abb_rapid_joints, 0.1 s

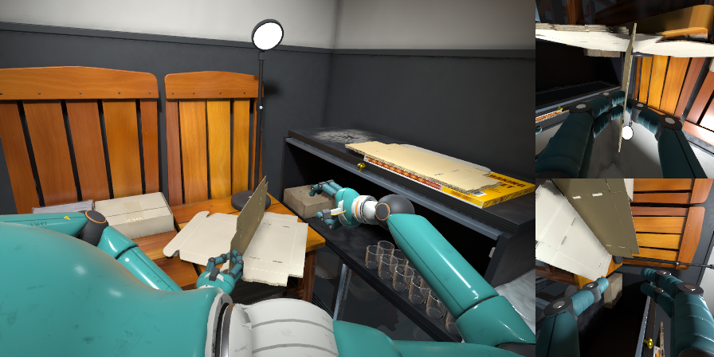R joints 53 76 3 106 90 -38 -19, 683 -277 278, 73 58 -35, 23 27 93, 44, tips 0 -32 145, 12 30 147, -12 30 147. L joints 111 24 -105 96 -20 -103 27, 616 -57 120, 100 -6 0, 6 100 0, 0, tips 0 6 145, 12 -6 146, -12 -7 146. Torso joints 138. Base. Camera -41 -242 626, 92 13 -37, 17 -98 5
T_ROB_R: MoveAbsJ [53.3,75.6,2.5,105.8,89.9,-38.2,-19.5], vmax, fine, tool0;
T_ROB_R: g_MoveTo 44.5;
T_ROB_R: Set_thumb [0.0,-31.7,145.4];
T_ROB_R: Set_index [11.5,30.0,146.7];
T_ROB_R: Set_middle [-11.5,29.8,146.7];
T_ROB_L: MoveAbsJ [110.6,24.0,-105.0,96.4,-20.3,-103.0,26.9], vmax, fine, tool0;
T_ROB_L: g_MoveTo 0.0;
T_ROB_L: Set_thumb [0.0,6.3,144.7];
T_ROB_L: Set_index [11.5,-5.8,145.9];
T_ROB_L: Set_middle [-11.5,-7.0,146.3];
Set_torso [138.4];
Set_base [0.0,0.0,0.0];

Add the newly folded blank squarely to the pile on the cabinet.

T_ROB_R: MoveAbsJ [53.3,75.6,2.5,105.9,89.8,-38.2,-19.4], vmax, fine, tool0;
T_ROB_R: g_MoveTo 44.9;
T_ROB_R: Set_thumb [0.0,-31.2,145.7];
T_ROB_R: Set_index [11.5,30.4,146.7];
T_ROB_R: Set_middle [-11.5,30.2,146.8];
T_ROB_L: MoveAbsJ [107.1,27.9,-102.6,98.7,-25.1,-101.7,38.8], vmax, fine, tool0;
T_ROB_L: g_MoveTo 0.2;
T_ROB_L: Set_thumb [0.0,-14.3,131.9];
T_ROB_L: Set_index [11.5,10.5,137.4];
T_ROB_L: Set_middle [-11.5,10.5,137.4];
